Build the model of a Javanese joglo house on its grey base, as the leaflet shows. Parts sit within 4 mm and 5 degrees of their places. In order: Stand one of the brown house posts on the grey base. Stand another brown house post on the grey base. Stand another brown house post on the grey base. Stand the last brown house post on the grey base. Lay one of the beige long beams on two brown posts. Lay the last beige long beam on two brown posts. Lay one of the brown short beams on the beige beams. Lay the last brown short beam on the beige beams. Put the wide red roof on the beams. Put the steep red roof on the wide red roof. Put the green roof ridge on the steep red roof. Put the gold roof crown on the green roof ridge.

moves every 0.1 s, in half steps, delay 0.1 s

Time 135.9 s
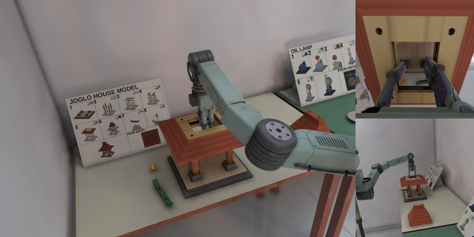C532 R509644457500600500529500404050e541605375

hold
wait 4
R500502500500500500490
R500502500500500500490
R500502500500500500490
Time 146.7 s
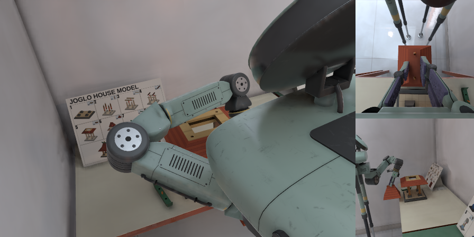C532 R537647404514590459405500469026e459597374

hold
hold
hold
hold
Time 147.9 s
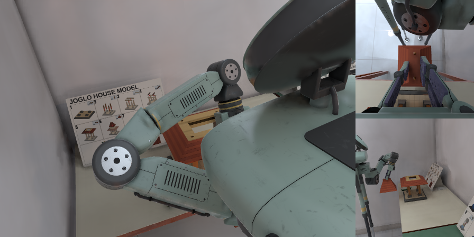C532 R529629392515590460405501468026e455596358

R498394514497466501500e521462487
R493410543498454499500e511480509
R485426567498446499500e501494524
R475442581498442499500e503494523
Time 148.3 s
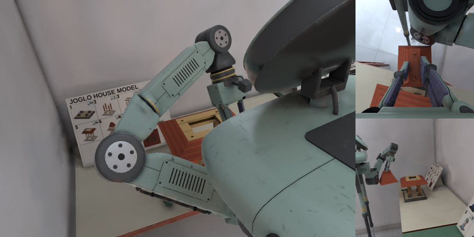C532 R528608396525590465418500443026e459589354

R471452585500442500500e502500522
R470460583500444500500e505492513
R467462584501444498500e505492515
R468464588502442501500e507492520
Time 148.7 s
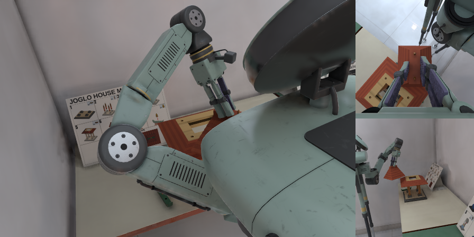C532 R521598414537590477448499415026e460587359

R469464591502442501500e506494528
R472464588502442501500e506494533
R473466586502442501500e505500539
R472474592500444500500e511494537
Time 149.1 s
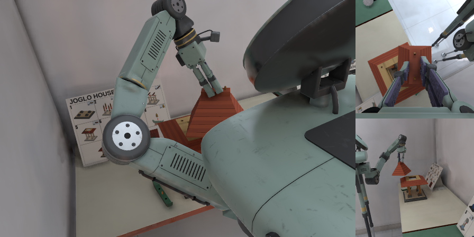C532 R514590433543590495488500401026e461586365

R473484595501446498500e509500541
R477514586502454501500e500512530
R480544568502466501500e492518514
R487558542502480501500e486522498
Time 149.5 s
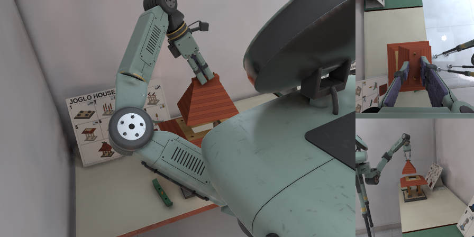C532 R509590451542590510524500403026e463586373

R492554518e484524491
R496538505e489520491
R497522501e492512494
R498510499e495506496
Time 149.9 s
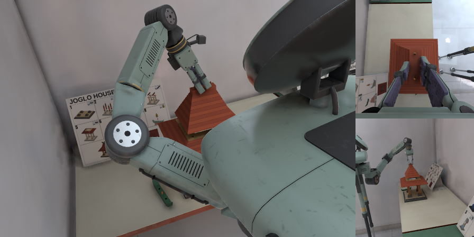C532 R507601455542590513529500404026e460591372

hold
hold
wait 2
R501504503
R502508505499500497500
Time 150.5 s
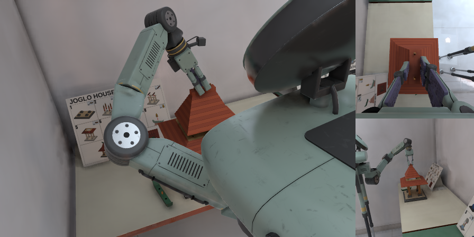C532 R507601455542590513529500404026e459591372

R501510507
R500508506
hold
hold
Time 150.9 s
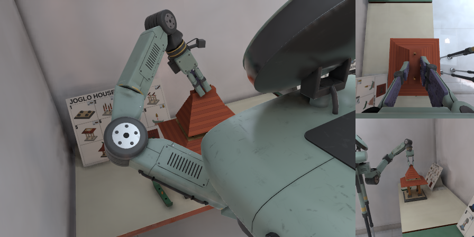C532 R507603456543590513529500404026e459593373

hold
hold
R500500500
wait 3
R501500498
R503504499501500503500
R503508499
R500510500
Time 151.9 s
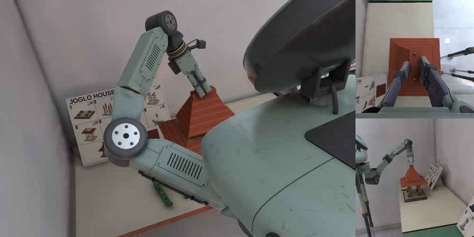C532 R508604456542590513529500404026e459593373

R498510499
R498510499
R499508502
R499506502
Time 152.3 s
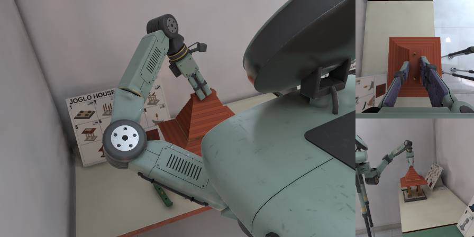C532 R508607456542590513529500404026e458594372

R500504500
hold
R502502501
hold
hold
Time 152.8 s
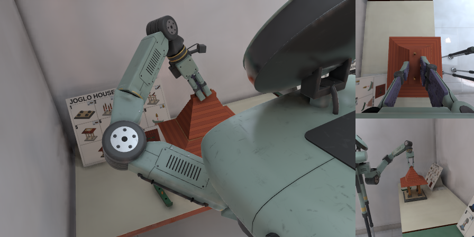C532 R508607456542590513529500404026e458594372

R500504500499500502518
hold
hold
hold
R500498500
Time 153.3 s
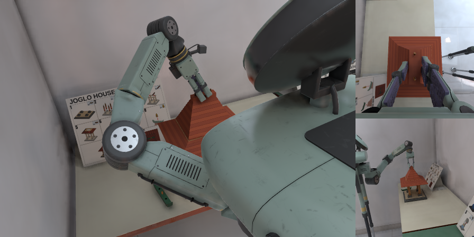C532 R508608456542590513529500404036e458594372

hold
hold
hold
R500488500
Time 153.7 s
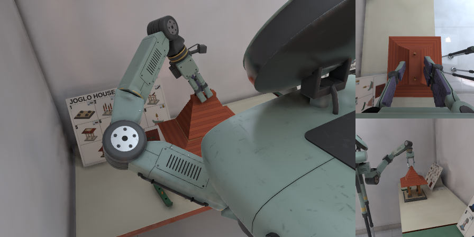C532 R508608456541590513529500404044e458594372

R500470500
R502438501
R498414495499498502505
R471418477498488506500
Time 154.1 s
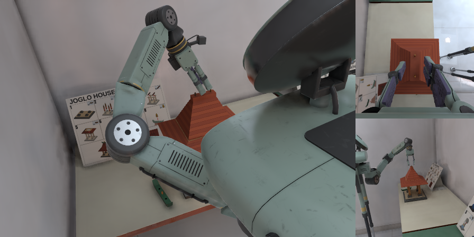C532 R508598456541590513529500404044e460591374

R435442458495476511500e516458452
R410490450491462516497e499484435
R404530449489452521500e486506434
R411558459484446524500
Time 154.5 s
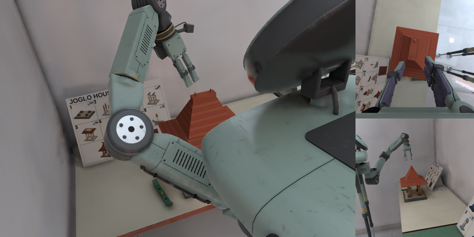C532 R494590448530594516549500413046e463584366

R424568464481444525500
R435576473478444521500e498500464
R438582476477444519500e494512484
R442586482474444515500e496508494
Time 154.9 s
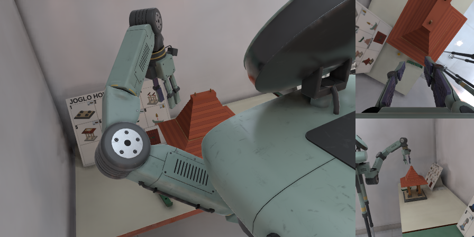C532 R478605441508599510580499440046e461584355

R448588485472444514500
R450588486471444512500
R446590484472444510500
R447592482472444506500
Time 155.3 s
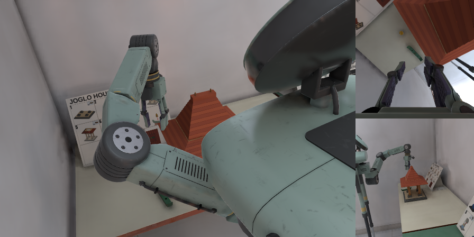C532 R466624437499600491597499477046e461585355

R452594480471444501500
R468594478472444499500
R480598474473446497500
R500606470476450494500
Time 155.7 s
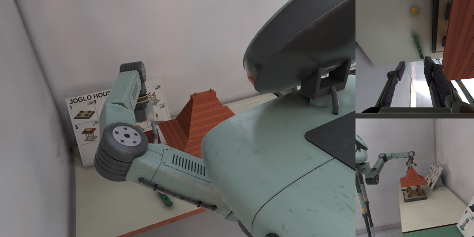C532 R457645432507595470598499520046e459589360

R518610468479458493500
R530594469487472495500
R532570476494486498500
R525548482
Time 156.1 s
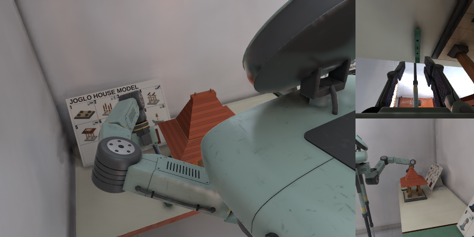C532 R461666426520590461589500545046e455598361

R515532491
R505514498
hold
hold
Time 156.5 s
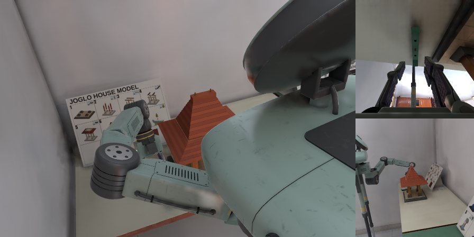C532 R464672424520590461589500546046e454600359

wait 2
R500512504
R501528507
R500544506500498500500
R497552503
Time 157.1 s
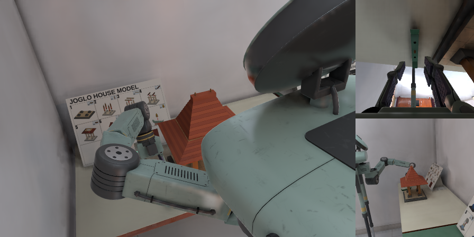C532 R464674425520590461589500546046e453602360

R499546502
R501536503
R502524501500500500500
R502516501500500500460
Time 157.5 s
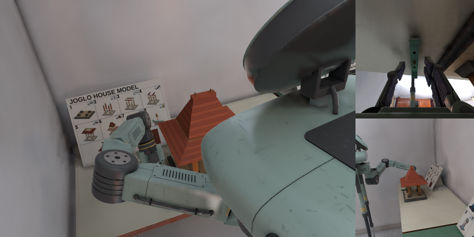C532 R464684426520590461589500546046e451607362

R500510500500500500460
R500506500500500500460
R500504500500500500460
hold
